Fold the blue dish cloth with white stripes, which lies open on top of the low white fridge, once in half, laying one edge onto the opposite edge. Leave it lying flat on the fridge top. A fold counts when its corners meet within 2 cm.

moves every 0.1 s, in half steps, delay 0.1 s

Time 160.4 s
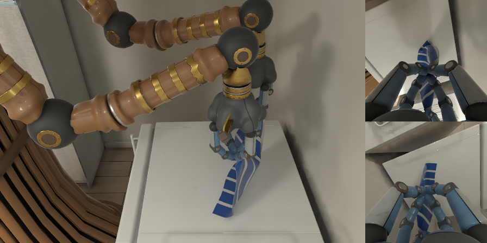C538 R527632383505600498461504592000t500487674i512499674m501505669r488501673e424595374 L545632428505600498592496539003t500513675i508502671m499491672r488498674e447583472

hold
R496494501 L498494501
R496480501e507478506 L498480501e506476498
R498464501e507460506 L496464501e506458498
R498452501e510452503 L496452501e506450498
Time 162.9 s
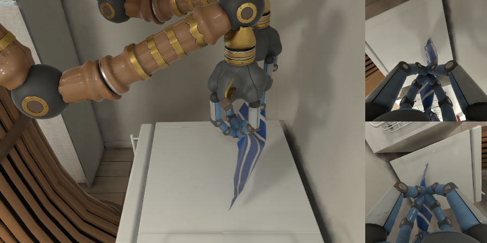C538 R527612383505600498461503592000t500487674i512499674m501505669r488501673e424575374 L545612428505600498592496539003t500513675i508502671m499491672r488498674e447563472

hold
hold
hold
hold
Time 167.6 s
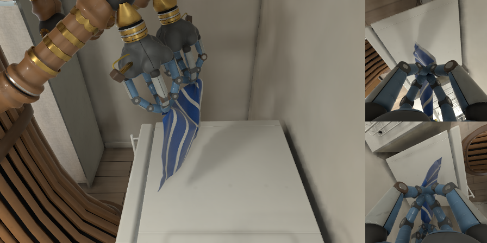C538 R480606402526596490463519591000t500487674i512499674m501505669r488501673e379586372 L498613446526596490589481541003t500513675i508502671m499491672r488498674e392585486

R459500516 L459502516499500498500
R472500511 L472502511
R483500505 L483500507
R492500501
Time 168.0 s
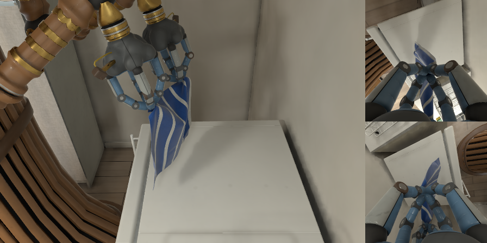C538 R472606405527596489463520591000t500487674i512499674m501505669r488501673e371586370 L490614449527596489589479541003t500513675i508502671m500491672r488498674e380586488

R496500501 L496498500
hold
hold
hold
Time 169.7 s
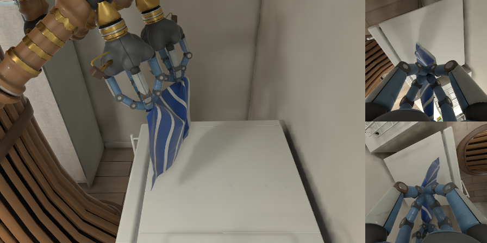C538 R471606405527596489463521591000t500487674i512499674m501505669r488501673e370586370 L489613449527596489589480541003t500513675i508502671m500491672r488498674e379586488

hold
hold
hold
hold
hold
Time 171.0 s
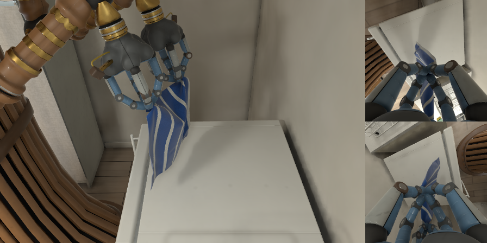C538 R472606405527596489463520591000t500487674i512499674m501505669r488501673e370586370 L489614449527596489589480541003t500513675i508502671m500491672r488498674e379586488

R543518483504500509500 L543528483503500507500
R556522478504500509500 L555532476504500509500
R565524474504500509500 L562530473504500511500
R568526471504500511500 L566526472504500511500
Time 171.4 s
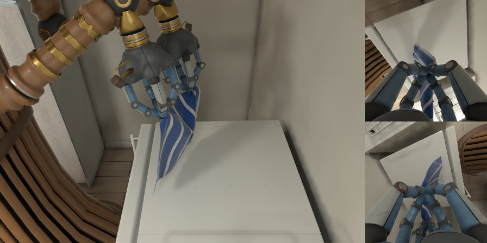C538 R482611401520598492462515591000t500487674i512499674m501505669r488501673e379586372 L500621445520598492590485540003t500513675i508502671m500491672r488498674e391585486

R565530470507500512500 L566522472505500513500
R565534470508500514500 L566522472505500513500
R562540471508500514500 L563522475506500515500
R558548473506500515500 L560522478506500515500
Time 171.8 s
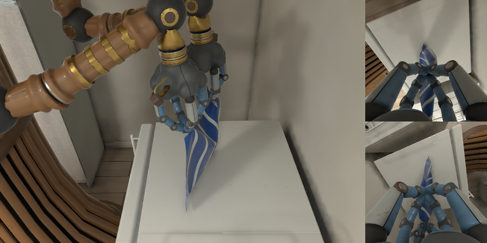C538 R498619394508600496461507592000t500487674i512499674m501505669r488501673e394584374 L515627439509600497591494540003t500513675i508502671m500491672r488498674e413581482

R553552477504500511500 L555524481504500511500
R546550480505500507500 L546526482503500507500
R533542485 L533522487
R520532490 L520516490
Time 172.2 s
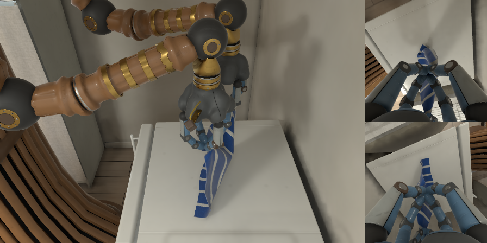C538 R509631389499600500460499592000t500487674i512499674m501505669r488501673e407582374 L527633434499600501592501540003t500513675i508502671m500491672r488498674e431573478

R505516496 L507506495
R498502501 L500500500
hold
hold
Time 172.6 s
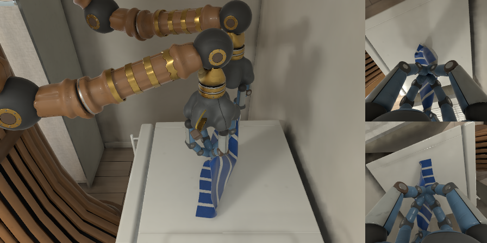C538 R511634388500600500460500592000t500487674i512499674m501505669r488501673e409581374 L529635433500600500592500540003t500513675i508502671m500491672r488498674e434572477

hold
hold
hold
R499498503
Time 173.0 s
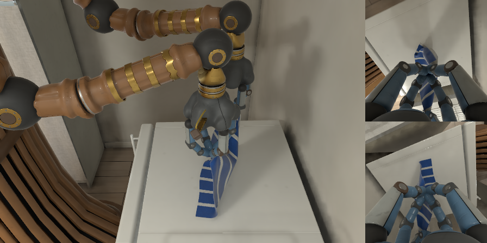C538 R511634389500600500460500592000t500487674i512499674m501505669r488501673e409581374 L530635433500600500592500540003t500513675i508502671m500491672r488498674e434572477

L497498503
R498498501
hold
hold
hold
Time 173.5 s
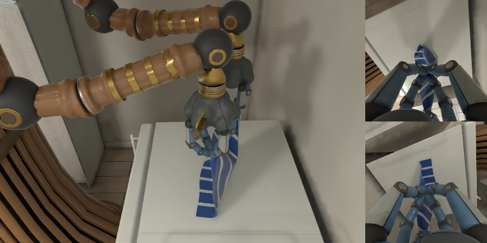C538 R512634389500600500460500592000t500487674i512499674m501505669r488501673e409581374 L529635434500600500592500540003t500513675i508502671m500491672r488498674e434572477

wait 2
R514514499500496500500 L507512502500496500500
R533534496500490500500 L516528502500490500500
R550548495500484500500 L527544502500486500500
R558558494500482500500 L531556503499482498500
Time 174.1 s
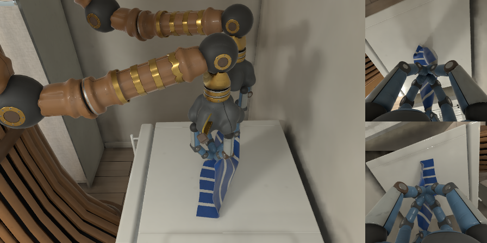C538 R515638388500600500457500590000t500487674i512499674m501505669r488501673e412580374 L531638434500600500590500543003t500513675i508502671m500491672r488498674e436571476

R560562494499482498500 L529562502499480498500
R555562493499482498500 L526562500499482498500
R545558495499486496500 L522558500499486498500
R533554496500490496500 L517552500499490498500
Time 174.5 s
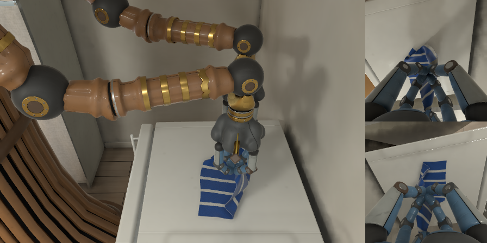C538 R529652387498600500445499583000t500487674i512499674m501505669r488501673e426575374 L539652434499600500583501555003t500513675i508502671m500491672r488498674e443566474

R514546499 L507544502
R498536501 L494536502
R467524504 L465526505
R441516508 L439516509
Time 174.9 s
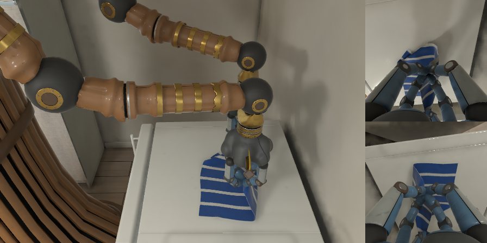C538 R534663386499600500441499581000t500487674i512499674m501505669r488501673e431572374 L541663434499600500581501559003t500513675i508502671m500491672r488498674e448562471

R427518512 L430518513
R432522512 L432522512
R448522510 L448520510
R466516507 L466516507
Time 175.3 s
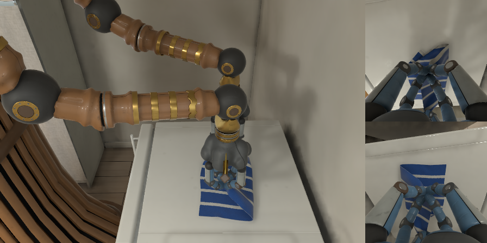C538 R520668388500600500441500581000t500487674i512499674m501505669r488501673e417578374 L527668436500600500581500559003t500513675i508502671m500491672r488498674e433572476

R486508501 L484508502
hold
hold
R496498501
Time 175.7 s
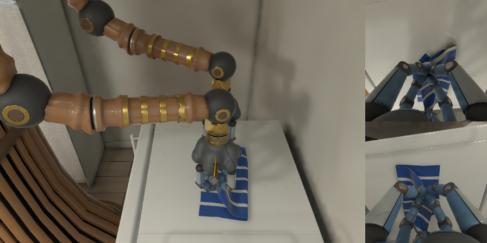C538 R516670389500600500441500581000t500487674i512499674m501505669r488501673e413580373 L523670437500600500581500559003t500513675i508502671m500491672r488498674e429574477

hold
hold
R496496501
R496498500 L496496501
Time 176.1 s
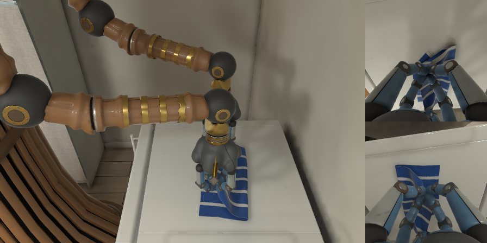C538 R515670389500600500441500581000t500487674i512499674m501505669r488501673e413580373 L523670437500600500581500559003t500513675i508502671m500491672r488498674e429574477

R496498500
hold
hold
hold
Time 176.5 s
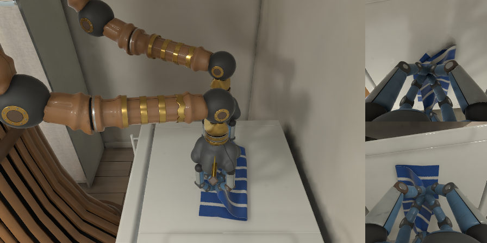C538 R515670389500600500441500581000t500487674i512499674m501505669r488501673e413580373 L522670437500600500581500559003t500513675i508502671m500491672r488498674e429575477

hold
R490518517499500492500 L496520512487500490500
R480540532498500484500 L496540523477500479500
R475548534497500482500 L491548527471500477500
R479546528497500482500 L495546521469500476500
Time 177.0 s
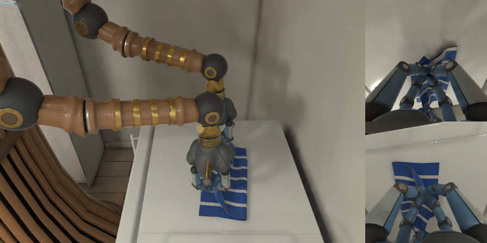C538 R513676393507600499441505581000t500487674i512499674m501505669r488501673e408581374 L523676439509599489581499559003t500513675i508502671m500491672r488498674e422578480

R481544518497500482500 L496544512470498473500
R485536510497500482500 L497538503473498474500
R488528507 L498530494479500480500
R493522509500500496500 L497522493487500488500
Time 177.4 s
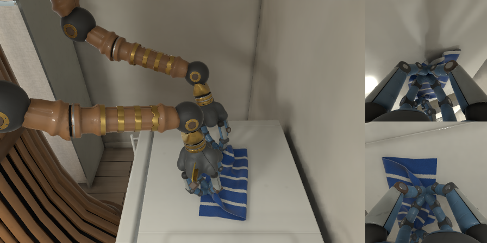C538 R510685397519598497442514581000t500487674i512499674m501505669r488500673e400583374 L523685441525592469581498559003t500513675i508502671m500491672r488498674e411582485

R497518510 L499518492
R497516508 L498514494
R495510504t500513492i478501485 L493506503
R494506502 L485500512t500486491
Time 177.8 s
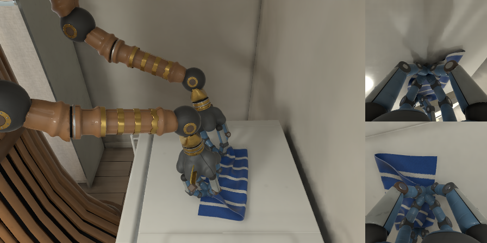C538 R510688399520598497443515581000t500487674i512498674m501504669r488500673e401583375 L523688439529589465581497559003t500513675i508502671m500491672r488498674e410582485

L480500521
L477502524
Ri478502485 L475500523
L472500522
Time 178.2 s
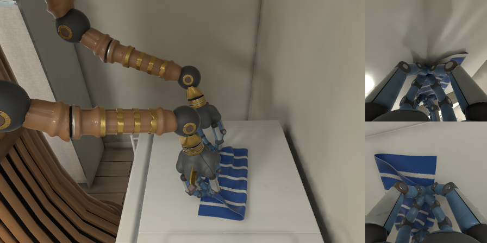C538 R510688399521598497443515581000t500487674i512498674m501504669r488500673e401583375 L519688443529589465581497559003t500513675i508502671m500491672r488498674e406583487

L472500517
L475502512
L482502509
R496504500 L489498504
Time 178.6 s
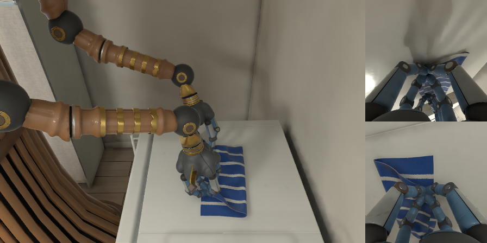C538 R510688399521598497443515581000t500487674i512498674m501504669r488500673e401583375 L514688447529589465581497559003t500513675i508502671m500491672r488498674e399584488

R496494500 L496488500501498504500
R497480497501500502500 L502472493507500506500t500488493i487498492m500515490r519502488
R504462488501500508500 L512458480516502513500m500515491r518502489
R506452478501500514500t500514491 L517452472525500520500t500487492i486498491m500516489r520502487
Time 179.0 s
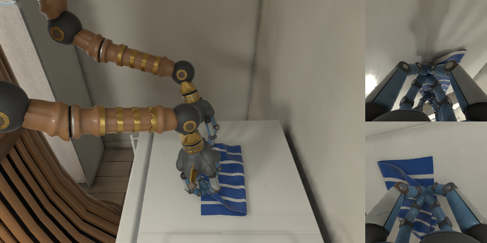C538 R509685398519598497442514581000t500487674i512498674m501505669r488500673e400583374 L513684446526591468581498559003t500513675i508502671m500491672r488498674e398585488

R510452472502500516500 L522454468531500524500t500485490i483498489m500519487r522502485
R512458470503500518500 L523462465531500524500
R512470471504500520500 L524472467529500525500
R508482476503500518500 L519482471529500523500
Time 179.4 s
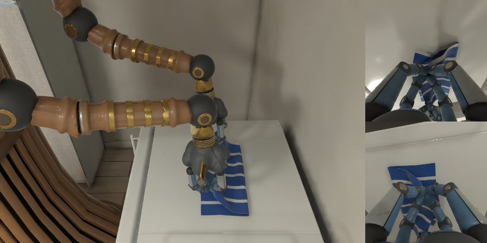C538 R512676393507600499441505581000t500488674i512499674m501505669r488501673e405582374 L518676440509599489581499559003t500513675i507502671m500491672r488498674e413581483

R503488486502500510500 L510488483519500514500e569468462
L500492496507500506500e529486480
hold
hold
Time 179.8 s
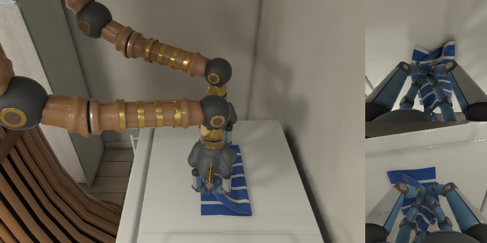C538 R513674390500600500441500581000t500488674i512499674m501505669r488500673e411581373 L520674437500600500580500559003t500513675i507502671m500491672r488498674e426576477

R499498503
L500500500
R502500499
hold
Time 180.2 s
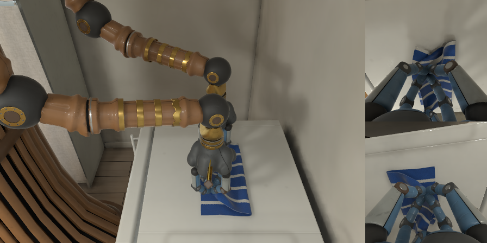C538 R512674390500600500441500581000t500488674i512499674m501505669r488500673e411580373 L520674437500600500581500559003t500513675i507502671m500491672r488498674e427575477

hold
hold
hold
R516516524499500492500 L487518522487500490500
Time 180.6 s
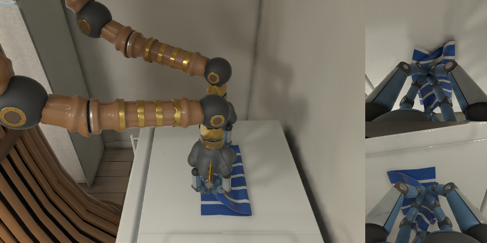C538 R513674390500600500441500581000t500488674i512499674m501505669r488500673e411580373 L520674437500600500581500559003t500513675i507502671m500491672r488498674e427576477

R533536545499500486500 L481536544475500480500
R532542548497500482500 L477544550471500477500
R524538540496500480500 L484542541471500477500
R514534529497500482500 L488536524471500475500
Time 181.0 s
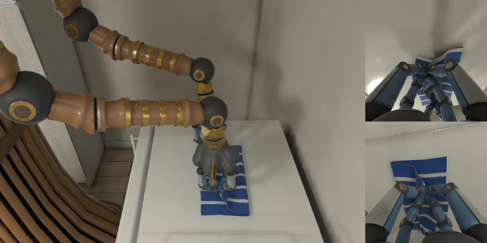C538 R519682398510599498441507581000t500488674i512499674m501505669r488500673e415579376 L517682444513598483581499559003t500513675i507502671m500491672r488498674e413581483

R509526518497500482500 L492528507473500476500
R504522511499500487500 L494522496483498485500
R500520506 L496516495
R501512504 L495510498
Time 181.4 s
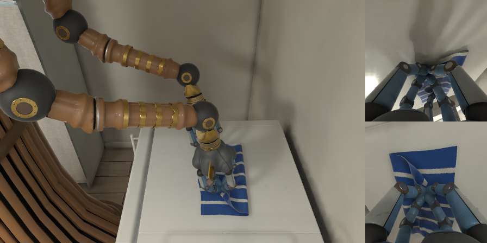C538 R522688402520598497442515580000t500488674i512498674m501505669r488500673e414579377 L516688445525591469580498559003t500513675i507502671m500491672r488498674e403584487

R498510501r522500486 L490508502
L483508507
L478506509
L476506510
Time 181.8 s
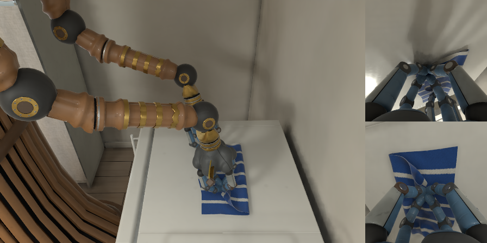C538 R522688402520598497442515580000t500488674i512498674m500504669r488500674e415579377 L514688446526591468580497560003t500513675i507502671m500490672r488498674e402584487

L478506509
L482508509
R496508500 L486504508
R495498498 L493494503503500503500
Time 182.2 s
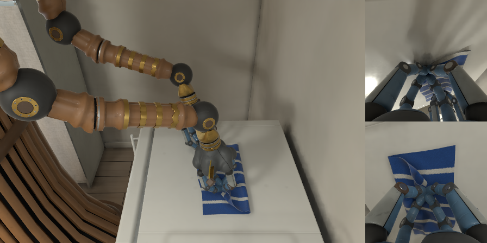C538 R522688402520598497442515580000t500488674i512498674m500504669r488500674e415579377 L511688448526591468580497560003t500513675i507502671m500490672r488498674e397585487

R493484494501498502500 L499480496507498506500
R487468484501496508500 L506462483514496514500
R477454475501494514500i477502485m499487491 L510450472521494520500
R472454468502492516500 L514454471525492525500
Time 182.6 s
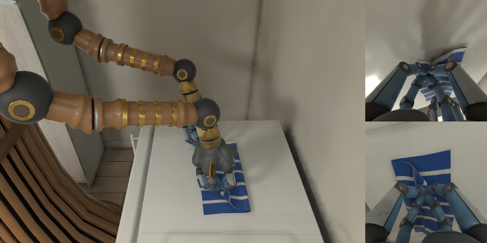C538 R520683400516599497440512579000t500487675i512498674m501505669r488500674e413580376 L511683446520595476579498561003t500513675i507502671m500490672r488498674e398585487

R473460465503492518500 L515464468527492524500
R473472465501490519500 L518474469527492524500
R476484471501490519500 L516482474524492523500i483498488
R484492482 L509488486516494513500
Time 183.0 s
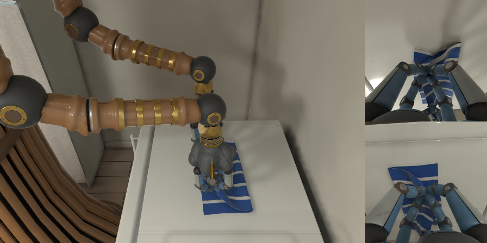C538 R514676393504600500434503575000t500487675i512498674m501505669r488500674e411581374 L514676440504600495575500566003t500513675i507502671m500491672r488498674e415581481

hold
hold
hold
hold
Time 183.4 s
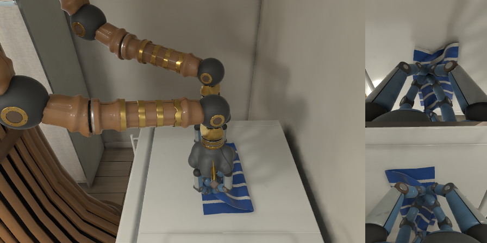C538 R513675391501600500433500574000t500487675i512498674m501505669r488500674e412580373 L515675439500600500574499567003t500513675i507502671m500491672r488498674e421578478

R498500501501500502500
hold
hold
hold
